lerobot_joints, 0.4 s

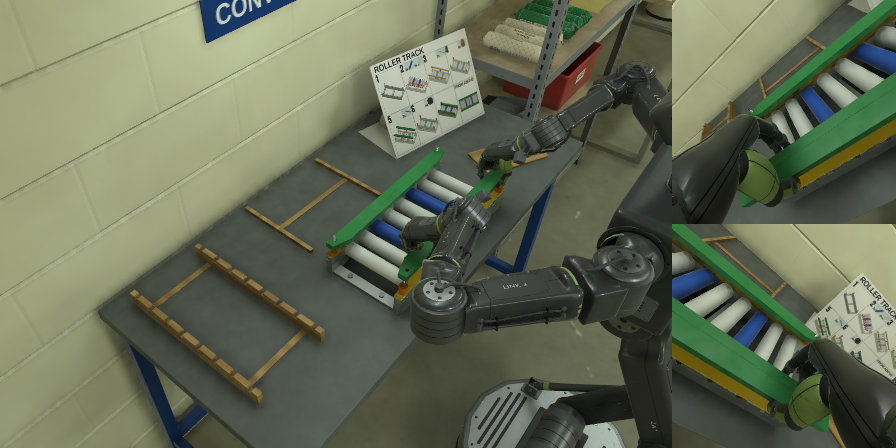R joints 90 53 -100 128 -133 75 -97, 439 -169 149, 0 0 -100, 100 1 0, 21, tips 16 22 124, 16 70 125, 6 45 62, -10 43 56, -22 42 51. L joints 88 53 -99 128 46 -76 83, 440 170 146, 1 0 -100, -100 0 -1, 34, tips 15 -22 124, 23 -71 125, 7 -71 125, -10 -42 56, -22 -42 51. Torso joints 471. Base. Camera -1 1027 1156, 45 -55 -70, -77 -63 0
{"right_j1.pos": 90.0, "right_j2.pos": 53.2, "right_j3.pos": -100.1, "right_j4.pos": 128.3, "right_j5.pos": -133.4, "right_j6.pos": 74.6, "right_j7.pos": -97.0, "right_grip.pos": 22, "right_thumb_x.pos": 15.8, "right_thumb_y.pos": 22.1, "right_thumb_z.pos": 124.2, "right_index_x.pos": 15.7, "right_index_y.pos": 70.4, "right_index_z.pos": 125.3, "right_middle_x.pos": 6.4, "right_middle_y.pos": 45.1, "right_middle_z.pos": 62.4, "right_ring_x.pos": -9.8, "right_ring_y.pos": 42.7, "right_ring_z.pos": 55.6, "right_little_x.pos": -21.9, "right_little_y.pos": 42.0, "right_little_z.pos": 50.6, "left_j1.pos": 88.1, "left_j2.pos": 53.1, "left_j3.pos": -98.5, "left_j4.pos": 128.2, "left_j5.pos": 45.6, "left_j6.pos": -75.6, "left_j7.pos": 82.8, "left_grip.pos": 35, "left_thumb_x.pos": 15.4, "left_thumb_y.pos": -22.0, "left_thumb_z.pos": 124.1, "left_index_x.pos": 23.4, "left_index_y.pos": -70.9, "left_index_z.pos": 125.5, "left_middle_x.pos": 6.9, "left_middle_y.pos": -71.0, "left_middle_z.pos": 125.0, "left_ring_x.pos": -10.0, "left_ring_y.pos": -42.3, "left_ring_z.pos": 55.9, "left_little_x.pos": -21.9, "left_little_y.pos": -41.9, "left_little_z.pos": 50.7, "t1.pos": 471.0, "forward.pos": 0.0, "left.pos": 0.0, "turn_left.pos": 0.0}

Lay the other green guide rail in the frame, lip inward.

{"right_j1.pos": 90.1, "right_j2.pos": 53.3, "right_j3.pos": -100.0, "right_j4.pos": 128.8, "right_j5.pos": -133.5, "right_j6.pos": 75.1, "right_j7.pos": -96.5, "right_grip.pos": 6, "right_thumb_x.pos": 22.4, "right_thumb_y.pos": 55.1, "right_thumb_z.pos": 113.1, "right_index_x.pos": 19.6, "right_index_y.pos": 39.4, "right_index_z.pos": 114.2, "right_middle_x.pos": 6.4, "right_middle_y.pos": 45.1, "right_middle_z.pos": 62.3, "right_ring_x.pos": -10.0, "right_ring_y.pos": 42.2, "right_ring_z.pos": 56.1, "right_little_x.pos": -21.6, "right_little_y.pos": 42.0, "right_little_z.pos": 50.6, "left_j1.pos": 88.2, "left_j2.pos": 53.3, "left_j3.pos": -98.5, "left_j4.pos": 128.8, "left_j5.pos": 45.6, "left_j6.pos": -76.0, "left_j7.pos": 83.0, "left_grip.pos": 20, "left_thumb_x.pos": 18.0, "left_thumb_y.pos": -53.5, "left_thumb_z.pos": 113.2, "left_index_x.pos": 21.5, "left_index_y.pos": -54.0, "left_index_z.pos": 121.0, "left_middle_x.pos": 5.5, "left_middle_y.pos": -56.7, "left_middle_z.pos": 119.9, "left_ring_x.pos": -10.5, "left_ring_y.pos": -41.8, "left_ring_z.pos": 56.5, "left_little_x.pos": -21.5, "left_little_y.pos": -41.9, "left_little_z.pos": 50.6, "t1.pos": 471.1, "forward.pos": 1.5, "left.pos": 0.0, "turn_left.pos": 0.0}
